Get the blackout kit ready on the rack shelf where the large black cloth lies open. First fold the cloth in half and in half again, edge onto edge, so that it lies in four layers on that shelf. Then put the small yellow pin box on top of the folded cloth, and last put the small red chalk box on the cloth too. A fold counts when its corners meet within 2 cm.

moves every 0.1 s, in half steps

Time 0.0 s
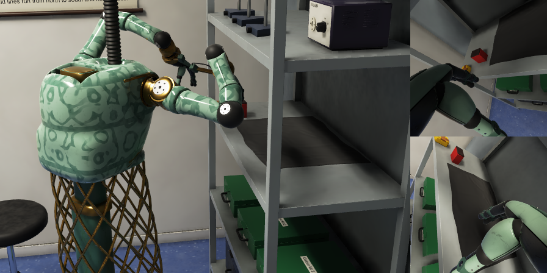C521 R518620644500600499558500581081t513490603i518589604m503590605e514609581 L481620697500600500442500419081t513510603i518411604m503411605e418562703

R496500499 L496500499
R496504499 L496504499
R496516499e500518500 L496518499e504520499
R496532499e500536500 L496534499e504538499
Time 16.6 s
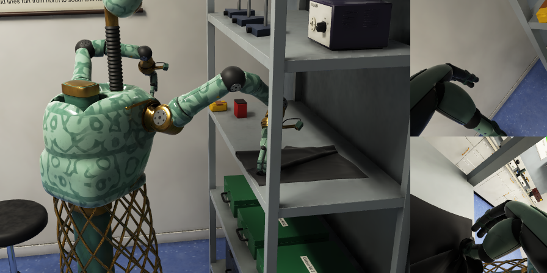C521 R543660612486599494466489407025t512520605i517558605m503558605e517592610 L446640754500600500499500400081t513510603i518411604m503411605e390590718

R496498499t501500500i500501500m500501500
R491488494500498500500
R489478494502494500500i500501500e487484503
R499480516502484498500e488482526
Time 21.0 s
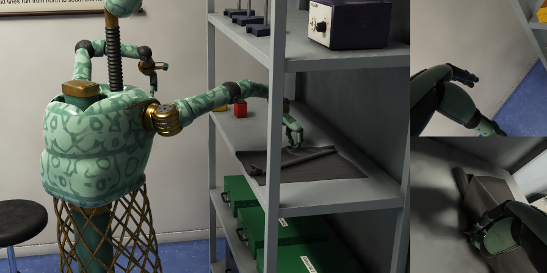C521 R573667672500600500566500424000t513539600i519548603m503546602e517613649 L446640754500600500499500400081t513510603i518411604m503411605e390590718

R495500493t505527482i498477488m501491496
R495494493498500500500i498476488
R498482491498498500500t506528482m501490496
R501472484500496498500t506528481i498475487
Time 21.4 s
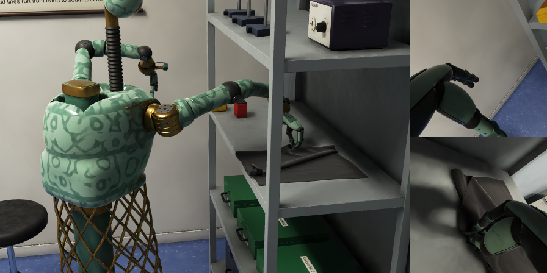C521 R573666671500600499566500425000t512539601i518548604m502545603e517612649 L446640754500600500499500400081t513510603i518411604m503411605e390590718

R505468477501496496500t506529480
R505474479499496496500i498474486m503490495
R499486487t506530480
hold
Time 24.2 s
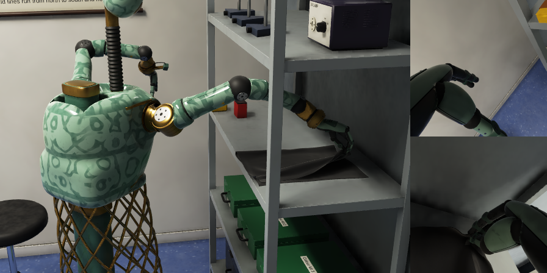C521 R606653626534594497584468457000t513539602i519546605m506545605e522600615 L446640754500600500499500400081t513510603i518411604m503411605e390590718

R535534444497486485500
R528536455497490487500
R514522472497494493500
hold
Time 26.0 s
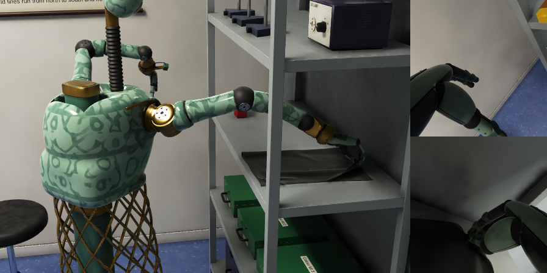C521 R613659619541591498585462463000t513540602i519546605m505545605e525607612 L446640754500600500499500400081t513510603i518411604m503411605e390591718

R494504499
R492508498t505531479i497475485
Rt504522487i497482490m499493495
Rt501501499i498498498m498503499
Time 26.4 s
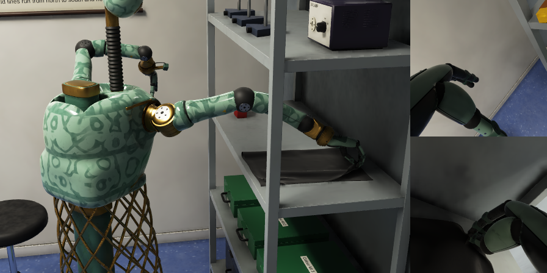C521 R613660618541591498585461463000t513539602i519547605m505546604e525608612 L446640754500600500499500400081t513510603i518411604m503411605e390590718

Rt500485502i499509500m498511500
Rt500481503i499510500m499511501
Rt500480502i499510500m499509501
Rt500491502i500504501m500504501
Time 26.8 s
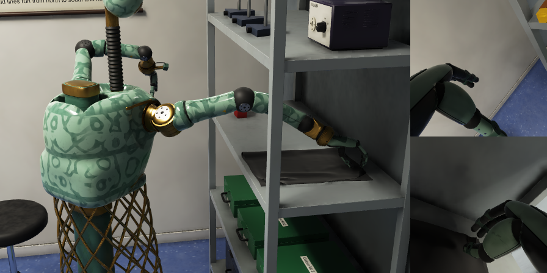C521 R612660618541591498585461463023t513521604i518557605m503557605e525608612 L446640754500600500499500400081t513510603i518411604m503411605e390591718

Rt500498500m500501500
R495496497t500499500i500501500m500502500
R500488492500498500500
R499478485500494500500t500499500
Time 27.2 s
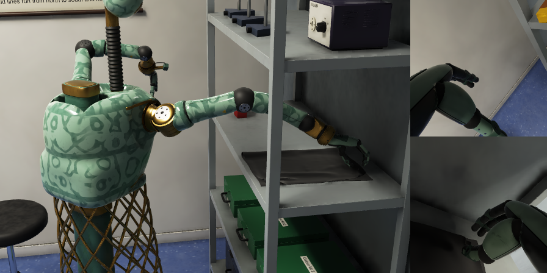C521 R613659617541591499585462464026t513520604i518558605m503559605e525608612 L446640754500600500499500400081t513510603i518411604m503411605e390591718

R479478483497482503500
R456488484494472507500
R441492487494466509500e473460455
R441496489494468509500e473458476
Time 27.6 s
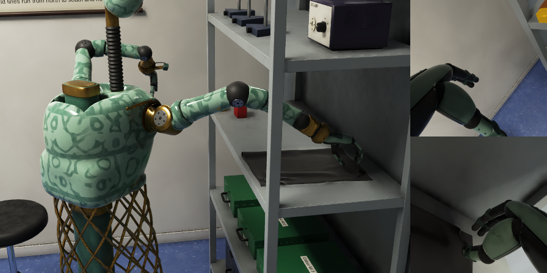C521 R605656614536593503592465484027t513520604i518559605m503559605e520601602 L446640754500600500499500400081t513510603i518411604m503411605e390591718

R459498491497480505500e486466509
Re498478536
Re505488544
R496500499e504492538
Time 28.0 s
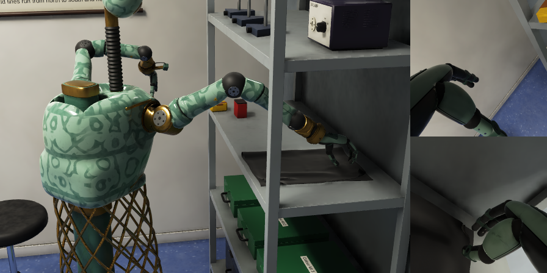C521 R602656614534594504594467490027t513520604i518559605m503559605e518595605 L446641754500600500499500400081t513510603i518411604m503411605e390591718

Re504496529
hold
Re504500521
hold
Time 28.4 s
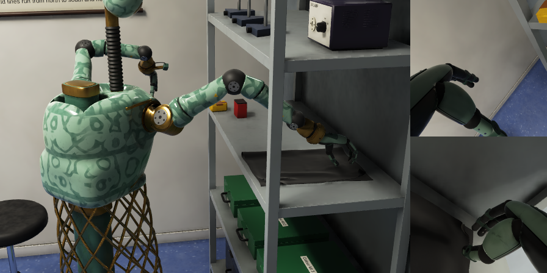C521 R601656614534594504594467490027t513520604i518559605m503559605e518594609 L446640754500600500499500400081t513510603i518411604m503411605e390590718

R496498499
Re504504521
hold
R496498499500502500500
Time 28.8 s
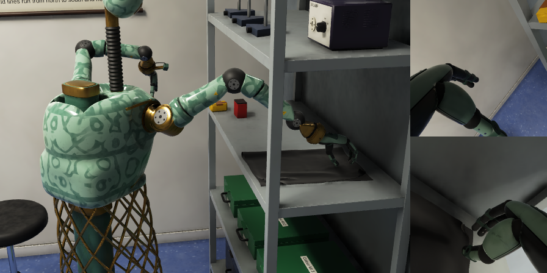C521 R602656614533594504594467490027t513520604i518559605m503559605e518594612 L446640754500600500499500400081t513510603i518411604m503411605e390591718

Re506504520
hold
R496498499e506506520
Re505506524
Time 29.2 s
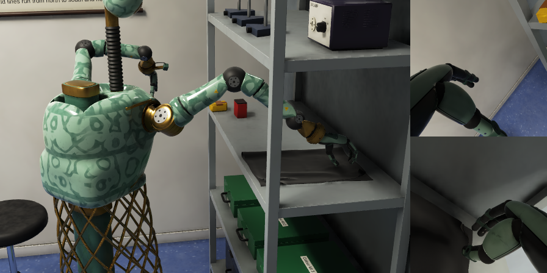C521 R602656613533594504594467490027t513520604i518559605m503559605e519594615 L446640754500600500499500400081t513510603i518411604m503411605e390591718

R484496497498492502500
R459496491497478505500e484480462
R447496488496470507500
R451496491496472507500
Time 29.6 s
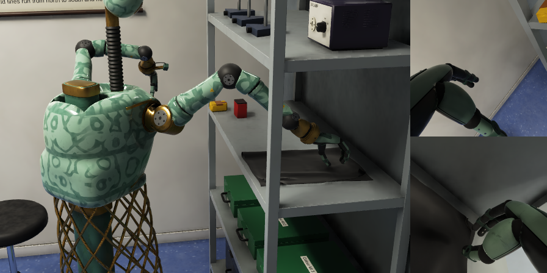C521 R594655612529595506595471506027t513520604i518559605m503559605e515590609 L446640754500600500499500400081t513510603i518411604m503411605e390590718

R459496493494476507500e479494438
R461496493495476505500e483492468
R451498491494470507500e485482503
R441498491494466511500i500501500e486476526
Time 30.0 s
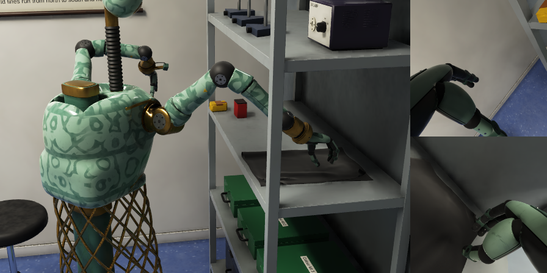C521 R585654609523597507593476526027t513520604i518559605m503559605e510587601 L446640754500600500499500400081t513510603i518411604m503411605e390591718

R435496488493466513500e490478537
R436496486492464510500e496484538
R438494484492464508500e499490534
R440494485494464509500e501496531
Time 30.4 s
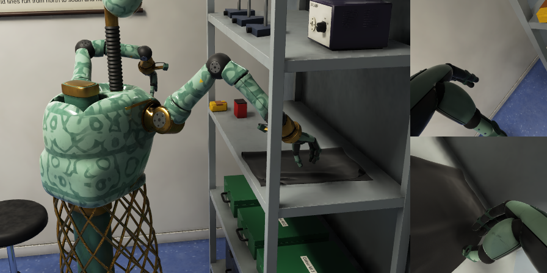C521 R571654607514599506585485551027t513520604i518560605m503559605e508582607 L446640754500600500499500400081t513510603i518411604m503411605e390590718

R439494487492464510500e506500530
R441494487492464510500e508502530
R441494487492464508500e510504529
R441496487494464509500e510508527
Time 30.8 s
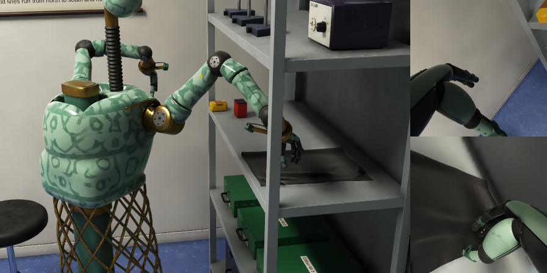C521 R558653604505600503569494572027t513520604i518560605m503559605e508582613 L446640754500600500499500400081t513510603i518411604m503411605e390590718

R439500487494468509500e513510525
R439510487494474507500e512510521
R441528487497484503500e507506508
R449534491
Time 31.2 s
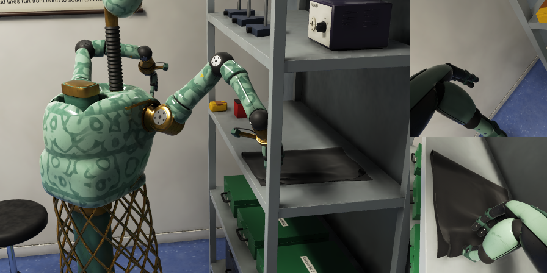C521 R546657601500600501557499582027t513520604i518560605m503559605e510583616 L446640754500600500499500400081t513510603i518411604m503411605e390591718

R471520494
hold
hold
hold
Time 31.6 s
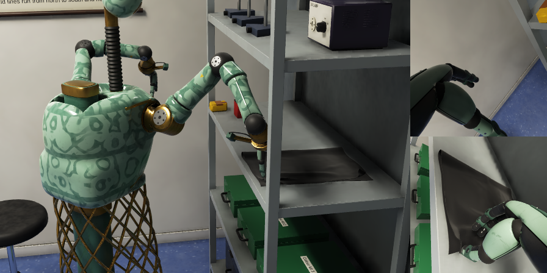C521 R544658601500600501557499582027t513520604i518560605m503559605e510583615 L446640754500600500499500400081t513510603i518411604m503411605e390591718

hold
hold
R498500498
R500500498
hold
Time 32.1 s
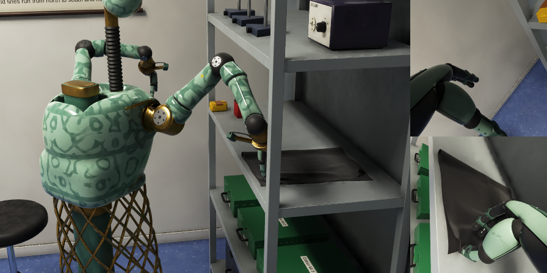C521 R544658601500600501557499582027t513520604i518560605m503559605e510584615 L446640754500600500499500400081t513510603i518411604m503411605e390591718

hold
hold
R539496507498508489500
R583496512496516481500
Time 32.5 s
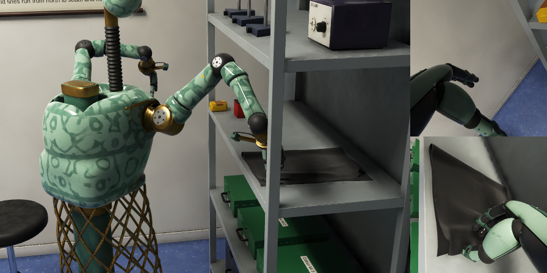C521 R550658602505600500560497580027t513520604i518560605m503559605e511584615 L446640754500600500499500400081t513510603i518411604m503411605e390591718

R599496516495518476500
R601496516495518476500
R601494514495520476500
R599494514495520474500
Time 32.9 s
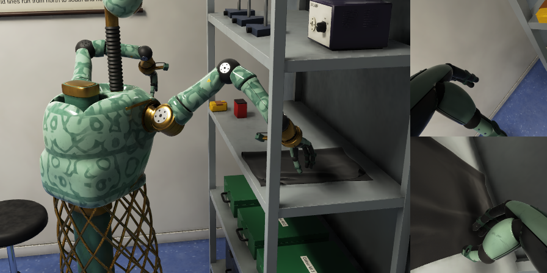C521 R574657605520598494569490571027t513520604i518560605m503559605e515588618 L446640754500600500499500400081t513510603i518411604m503411605e390591718

R599494514495520474500
R599494514495520474500
R601494514497518475500
R601494514498518473500
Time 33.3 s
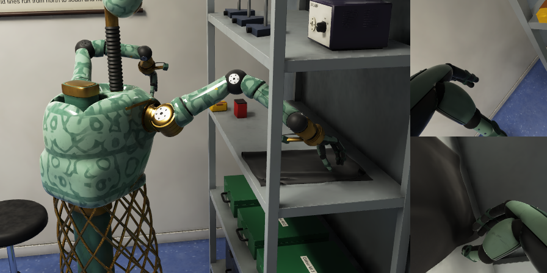C521 R597656608536593487576479562027t513520604i518560605m503559605e520597619 L446640754500600500499500400081t513510603i518411604m503411605e390591718

R601494514496520472500
R594494512495518476500
R558494509498512483500
hold
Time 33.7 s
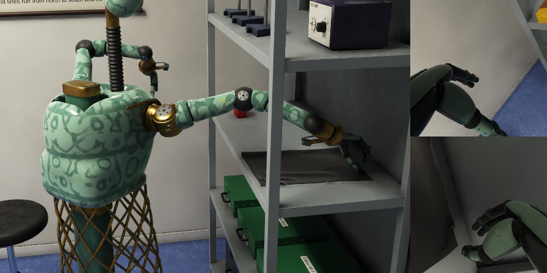C521 R613656611546587481578471555027t513520604i518560605m503559605e526609619 L447640754500600500498500400081t513510603i518411604m503411605e390591718

hold
hold
R494498499
hold
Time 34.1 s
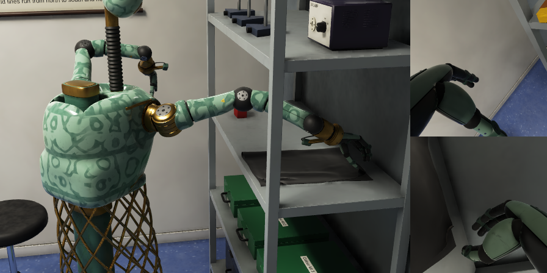C521 R613655611547586481578470555027t513520604i518560605m503559605e526609619 L446640754500600500499500400081t513510603i518411604m503411605e390591718

R496502507505502495500t500504500i500496500m500496500
R495508523517508489500
R494512538525514487500t500505500i500496500m500495500
R491512541528516486500t500504500i500496500m500495500
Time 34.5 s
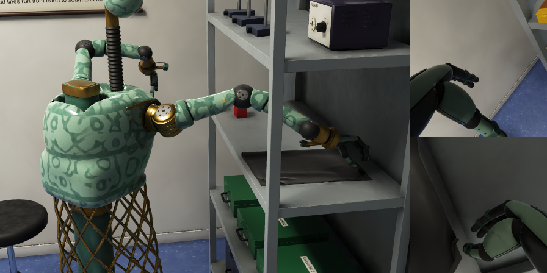C521 R614658617552585489579457544019t513524604i518556605m503555605e525608620 L446640754500600500499500400081t513510603i518411604m503411605e390591718

R492514537526514485500t500504500i500496500m500495500
R493516533523512487500t500504500i500496500m500495500
R496522520519510490500t500504500i500496500m500495500
R500526502t500504500i500496500m500496500
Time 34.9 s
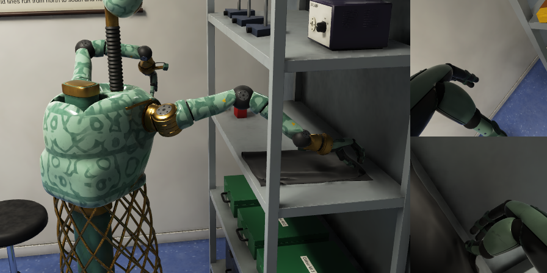C521 R614662623559581497578445530009t513528604i518551605m503549605e525610626 L446641754500600500499500400081t513510603i518411604m503411605e390590718

R505522487t500504500i500495500
R510512474t500504499i500497499m500498499
R512502466t501514495i500491497m500495498
R514498464t500504499i500498500m500499500
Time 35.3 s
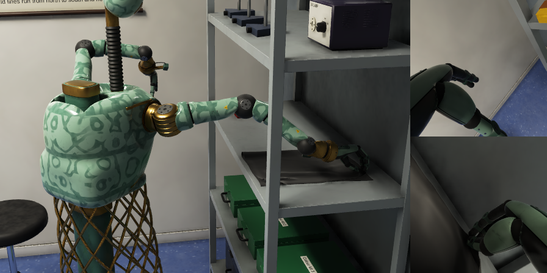C521 R617665617558581497578445530000t513536603i518545604m503545604e527615621 L446640754500600500498500400081t513510603i518411604m503411605e390590718

R514498464t501509497i500494498m500497499
R514498462t501513494i499490496m501496498
R510492463t501511495i499492496m501496498
R501482466t501503499i499496499m500501500
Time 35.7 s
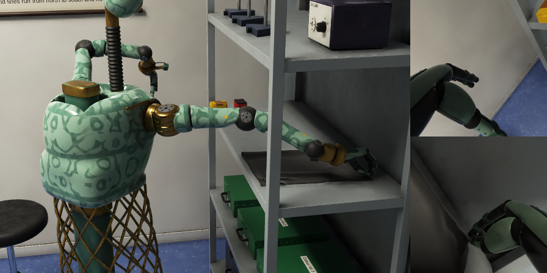C521 R621664609558581497578445530000t512539602i518544604m504543603e527622613 L446640754500600500499500400081t513510603i518411604m503411605e390591718

R490472473t501493502i500504501m500506502
R476458480t500490503i500505501m500507502
R474460488t500492502m500505501
R483478494i500503500
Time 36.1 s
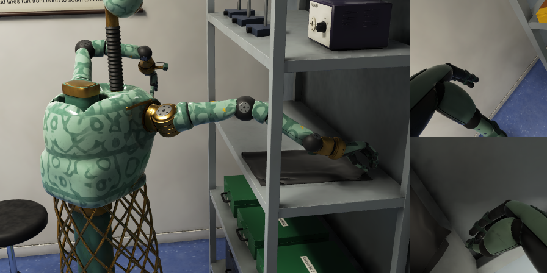C521 R618657605559581497578444530007t513530604i518549605m504549605e526614611 L446640754500600500499500400081t513510603i518411604m503411605e390591718

hold
hold
hold
hold
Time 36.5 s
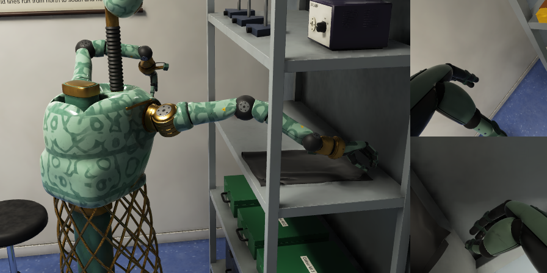C521 R618657605559581497578445530008t513529604i518550605m504550605e526614611 L446640754500600500499500400081t513510603i518411604m503411605e390591718

hold
R490496500
hold
R492498500
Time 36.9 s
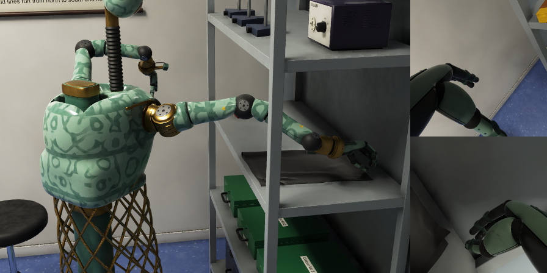C521 R617657605559581497578445530008t513529604i518550605m504550605e526613611 L446640754500600500499500400081t513510603i518411604m503411605e390591718

hold
hold
R463498500498490510500t500499500i500501500m500501500
R432500501496478520500t500498500m500502500
R418498500495474523500
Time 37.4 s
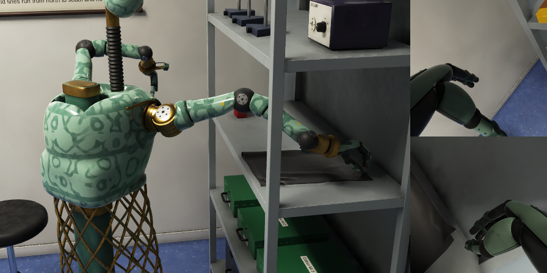C521 R611657605553585500579451537010t513528604i518551605m504550605e524607612 L446640754500600500499500400081t513510603i518411604m503411605e390591718

R418498498492474525500t500498500i500501500
R421500497492474525500
R421502497494474525500t500499500i500502500m500501500
R420500499494474527500
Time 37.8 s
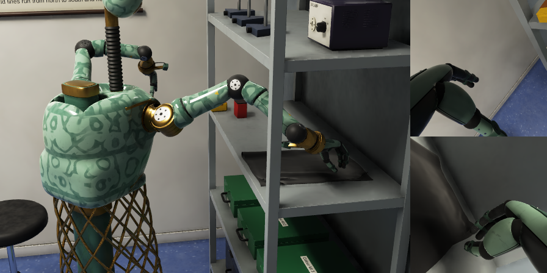C521 R593657604537593504578467554013t512527604i518552605m504552605e521598613 L446640754500600500499500400081t513510603i518411604m503411605e390591718

R422500499492472527500t500499500m500502500
R422500499492472525500
R420500499492474525500t500498500i500501500
R420500499492474525500
